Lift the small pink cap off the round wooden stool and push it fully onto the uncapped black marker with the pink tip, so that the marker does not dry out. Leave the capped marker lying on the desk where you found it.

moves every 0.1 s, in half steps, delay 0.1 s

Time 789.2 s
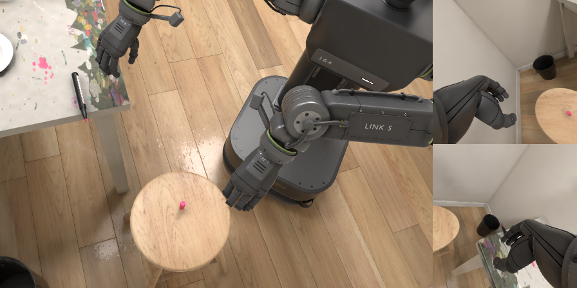C565 R473678373500600500433500426033t513519604i518563605m503565605r490566602l477569592e502660460 L534671305501600500566500575033t513482604i518437605m503435605r490435602l477432592e625622320

R456502485500526500500t499493501 L465630526501522503500e470636468
R459502484499526502500 L465632526501522503500e467642479
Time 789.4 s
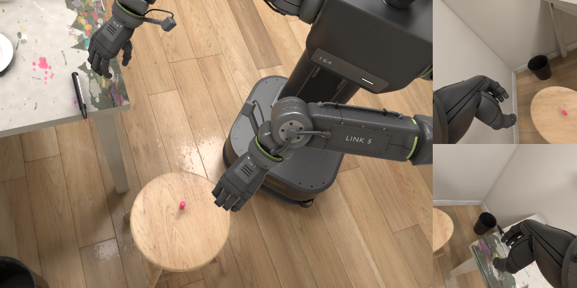C565 R470678372501600500428500431036t513516604i518564605m503565605r490566602l477568591e501659458 L531682308501600500571500571035t512484604i518436605m503436605r490435602l476434591e623631316

R458502486501526503500 L465630526499522502500e471644492
R459502484501526503500e492488479 L467630527499524502500e472636503
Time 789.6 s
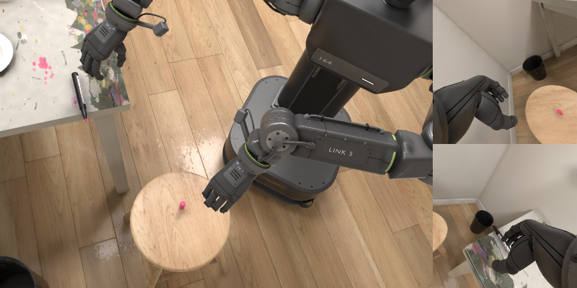C565 R466678371501600500423501436039t513514605i518565605m503565605r490566602l477568591e500658456 L528692310500600500575500566037t512486605i518436605m503436605r490435602l476434591e621642314

R456502485499526502500 L467632527499524502500e474628515
R456502485499526502500 L467632527500524500500e471618527
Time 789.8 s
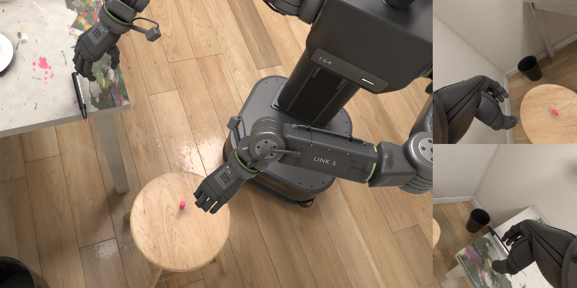C565 R462679370500600500418500442040t513513605i518565605m503565605r490566602l477568591e499657454 L524703312500600500579500561037t512486605i518435605m503436605r490435602l476434591e618654314

R456502485499526502500 L465632526500524500500e469604537
R458502486499526502500 L465630526499524502500e472604545
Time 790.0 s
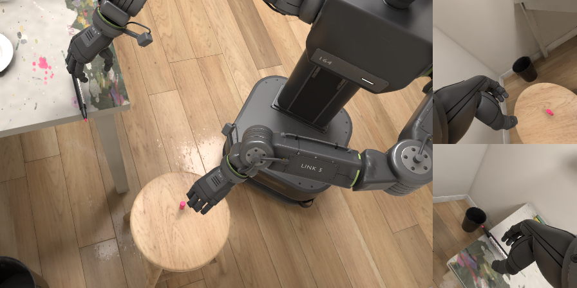C565 R459679369500600500415500448040t512513605i518565605m503565605r490566602l477568591e498656452 L522713314500600500583500556037t512486605i518435605m503436605r490435602l476434591e616663316

R459502484500526500500 L465628526499522502500
R462502486500524500500 L470622524499522502500
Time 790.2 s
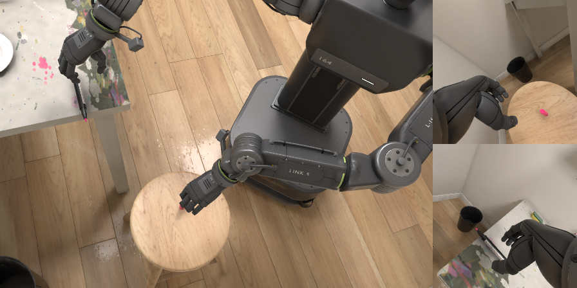C565 R455679367500600500411500454040t512513605i518565605m503565605r490566602l477568591e497655449 L518724316501600500586499550037t512486605i518435605m503436605r490435602l476434591e614671319

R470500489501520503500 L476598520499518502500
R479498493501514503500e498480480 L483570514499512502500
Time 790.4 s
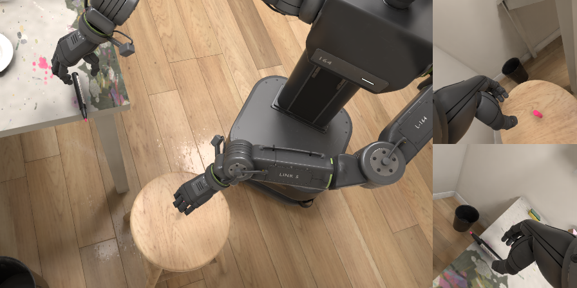C565 R452680366501600500408501461040t512513605i518565605m503565605r490566602l477568591e496653446 L516734318501600500589499545037t512486605i518435605m503436605r490435602l476434591e611678323

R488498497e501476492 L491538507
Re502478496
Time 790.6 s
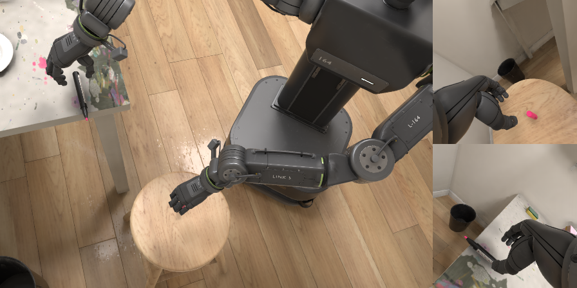C565 R449680365500600500406500465040t512513605i518565605m503565605r490566602l477568591e496652444 L514741319500600501591499541037t512486605i518435605m503436605r490435602l476434591e610682327

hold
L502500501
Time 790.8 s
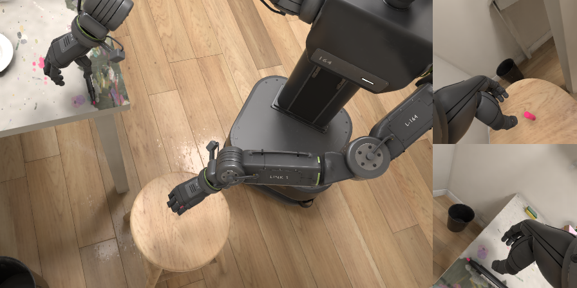C565 R449680365500600500406500466040t512513605i518565605m503565605r490566602l477568591e496650444 L513743320500600500592500540037t512486605i518435605m503436605r490435602l476434591e609683328

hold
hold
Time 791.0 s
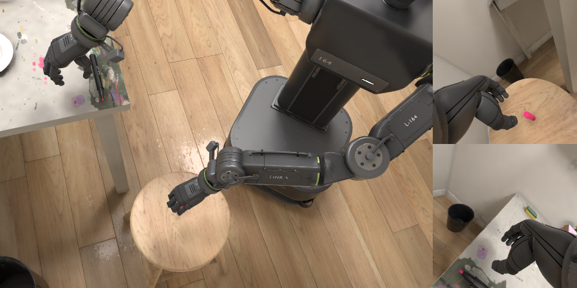C565 R448680365500600500406500467040t512513605i518565605m503565605r490566602l477568591e496650444 L513743320500600500592500540037t512486605i518435605m503436605r490435602l476434591e609683328

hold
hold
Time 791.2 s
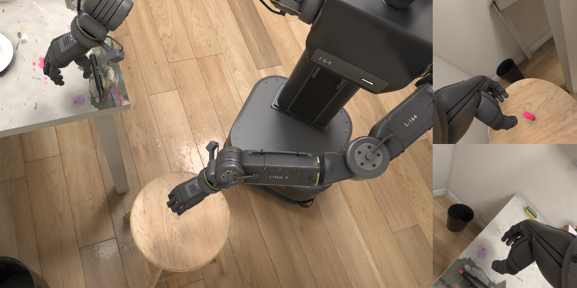C565 R448680365500600500406500467040t512513605i518565605m503565605r490566602l477568591e496650444 L513743320500600500592500540037t512486605i518435605m503436605r490435602l476434591e609683328

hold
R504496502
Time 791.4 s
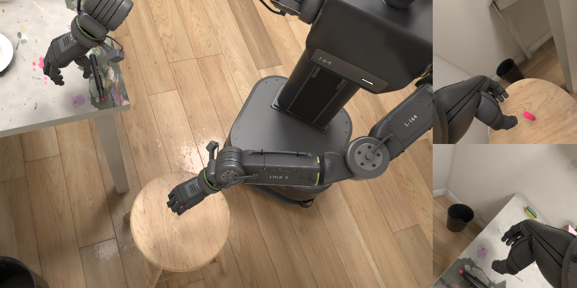C565 R448680365500600500406500467040t512513605i518565605m503565605r490566602l477568591e496650444 L513743320500600500592500540037t512486605i518435605m503436605r490435602l476434591e609683328

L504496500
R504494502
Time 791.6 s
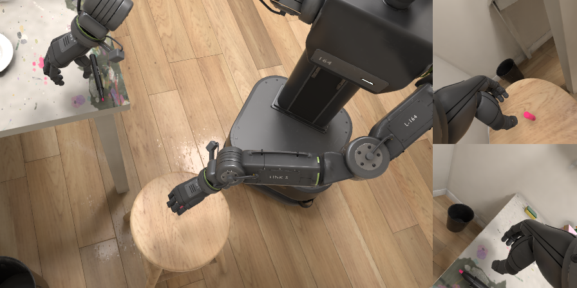C565 R448680365500600500406500467040t512513605i518565605m503565605r490566602l477568591e496650444 L513743320500600500592500540037t512486605i518435605m503436605r490435602l476434591e609683328

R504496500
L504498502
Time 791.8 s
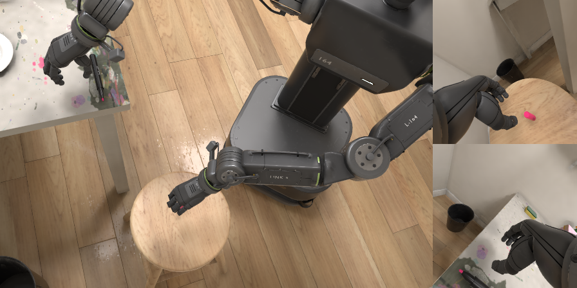C565 R448680365500600500406500467040t512513605i518565605m503565605r490566602l477568591e496650444 L513743320500600500592500540037t512486605i518435605m503436605r490435602l476434591e609683328

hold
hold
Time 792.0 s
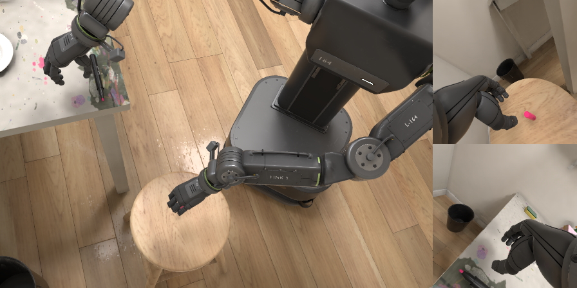C565 R449679365500600500406500467040t512513605i518565605m503565605r490566602l477568591e496650444 L513743320500600500592500540037t512486605i518435605m503436605r490435602l476434591e609683328

R509500510t500503500i500497500m500498500r500497500l500497500 L503506503
R514504517500502500500t500507499m500499500 L503516503
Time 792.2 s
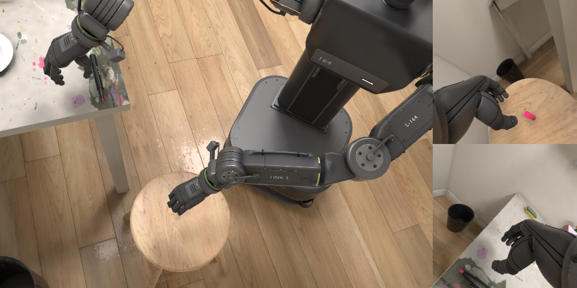C565 R449679365500600500406500467040t512513605i518565605m503565605r490566602l477568591e496650444 L514743320500600500592500540037t512486605i518435605m503436605r490435602l476434591e609683328

R518506523t502520495i500490498m500495499 L503522503
R519508526t500504499i500498500m500499500e507508525 L501524503e495510511
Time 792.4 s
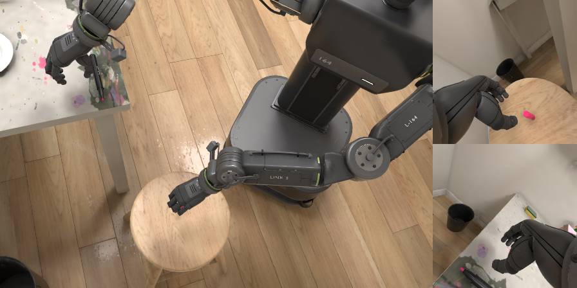C565 R449680366500600500406500467035t513516604i518563605m503564605r490564602l477565591e496650445 L514744320500600500592500540037t512486605i518435605m503436605r490435602l476434591e609684328

R522510525500502500500t500494501i500502501e508502527 L501524503e493512517
R521510527m500501501e510498528 L503524503500502500500e495516517
